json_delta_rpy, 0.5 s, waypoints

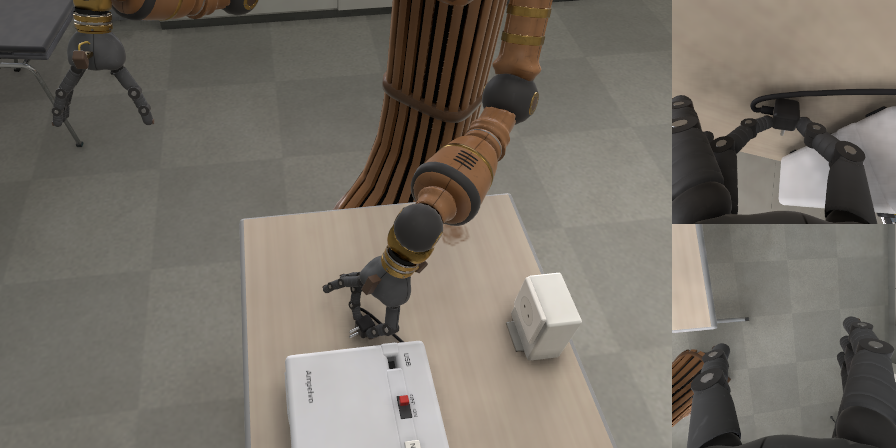R 685 -244 993, 36 18 -92, 68 -72 13, 126, tips 0 -75 145, 23 74 147, 0 74 147, -23 74 147. L 622 299 752, 36 -14 -92, 30 96 -3, 25, tips 0 23 145, 23 -99 133, 0 -20 145, -23 -91 138. Camera 1059 573 1678, -49 -38 -78, -61 79 0

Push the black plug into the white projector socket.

{"right": {"position": {"x": 0.0, "y": 0.3, "z": -0.7}}, "left": {"position": {"x": -3.3, "y": 7.5, "z": 16.0}, "rotation": {"roll": -2.8, "pitch": -4.2, "yaw": 5.3}, "grip": 0.07, "thumb": {"thumb_x": 0.0, "thumb_y": -23.6, "thumb_z": -9.5}, "index": {"index_x": 0.0, "index_y": 13.2, "index_z": 8.6}, "middle": {"middle_x": 0.0, "middle_y": 33.3, "middle_z": -16.0}, "ring": {"ring_x": 0.0, "ring_y": 10.3, "ring_z": 5.4}}}
